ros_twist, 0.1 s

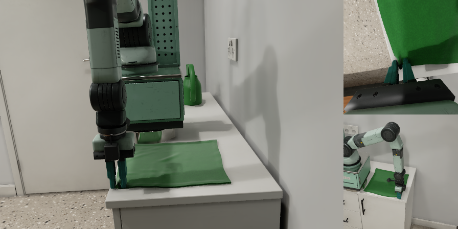R 386 -62 815, 0 0 -100, 0 100 0, 16. Camera 1075 78 1174, -96 1 -27, 2 100 -5

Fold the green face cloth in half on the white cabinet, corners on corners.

twist: {linear: {x: 0.000, y: 0.017, z: -0.002}, angular: {x: 0.06, y: -0.03, z: 0.00}}
gripper: {position: 0.008}
